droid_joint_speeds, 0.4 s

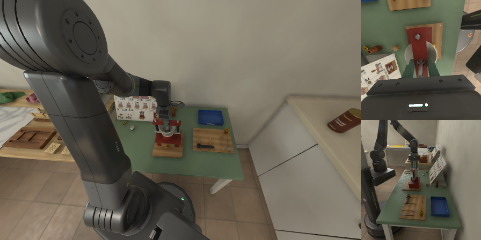R joints 69 29 100 0 51 -94, 147 -413 231, 0 0 -100, -42 91 0, 33. Torso joints 489. Base. Head -61 50. Camera -133 -69 776, 31 -56 -77, -88 -48 0

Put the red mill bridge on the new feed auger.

[0.00, 0.00, 0.00, 0.00, -0.01, 0.00, 0.56, 0.000, 0.000, 0.000, 0.000, 0.00, 0.00]
